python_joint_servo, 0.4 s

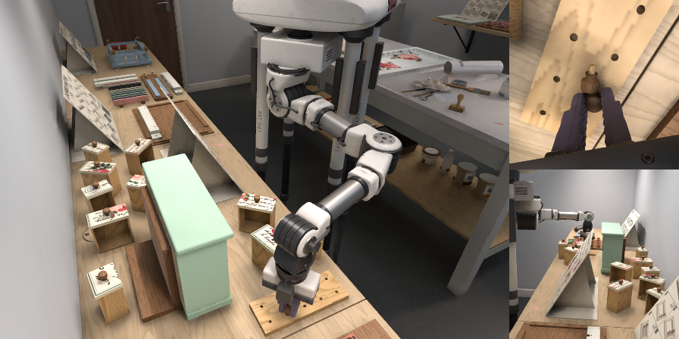R joints -69 86 92 87 94 88 159, 752 245 34, 0 -1 -100, -5 100 -1, 16. Torso joints 669. Base. Camera 1205 406 718, -73 -40 -55, -48 88 0
arm.servo_j([-1.211, 1.499, 1.603, 1.521, 1.633, 1.534, 2.775])
arm.gripper.move(0.016)
torso.move(0.669)
base.move(0.000, 0.000, 0.000)

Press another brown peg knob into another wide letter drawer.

arm.servo_j([-1.213, 1.512, 1.591, 1.523, 1.624, 1.544, 2.776])
arm.gripper.move(0.000)
